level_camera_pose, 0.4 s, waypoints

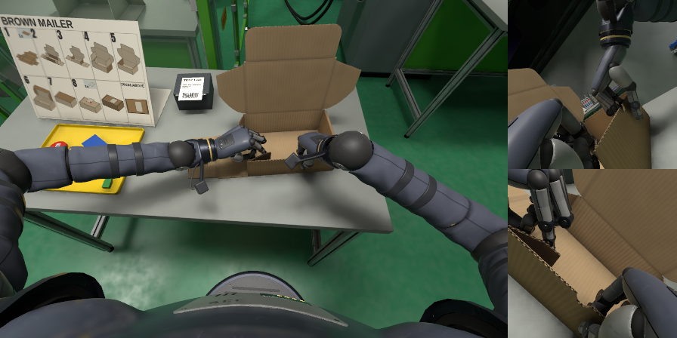R 137 527 347, 0 100 1, -23 -1 97, 0, tips 16 39 124, 20 51 126, 7 49 124, -12 47 121, -27 49 109. L 25 513 372, 68 70 23, -66 72 -22, 0, tips 21 -44 81, 17 -49 125, 6 -44 74, -10 -40 66, -22 -38 59. Camera 1380, 0 85 53, 100 0 0
R534632337500600501477499597000t500500500i500500500m500500500r500500500l500500500 L506628343568570523434572478000t500500500i500500500m500500500r500500500l500500500

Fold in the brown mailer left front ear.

R535635337500600500477500597000t504540477i499476487m498490494r501495498 L499628348568570522434572478000m499500501l500500501
